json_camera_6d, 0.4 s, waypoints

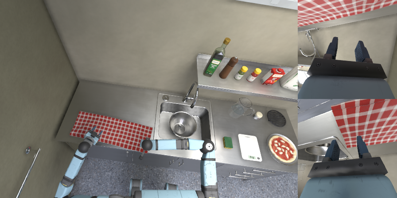R -19 347 1268, -5 22 97, -97 -23 1, 49. L -393 243 1254, 24 -48 84, -81 -57 -9, 49. Camera 2255, 9 -52 -85
{"right": {"position": [-0.019, 0.347, 1.268], "rotation": [-0.227, 0.948, -0.225, -0.973, -0.232, 0.007], "gripper": 0.049}, "left": {"position": [-0.393, 0.243, 1.254], "rotation": [-0.527, 0.664, 0.530, -0.814, -0.574, -0.090], "gripper": 0.049}}

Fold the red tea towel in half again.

{"right": {"position": [-0.019, 0.347, 1.268], "rotation": [-0.227, 0.948, -0.225, -0.973, -0.231, 0.007], "gripper": 0.049}, "left": {"position": [-0.245, 0.218, 1.273], "rotation": [-0.378, 0.888, 0.262, -0.924, -0.381, -0.038], "gripper": 0.049}}
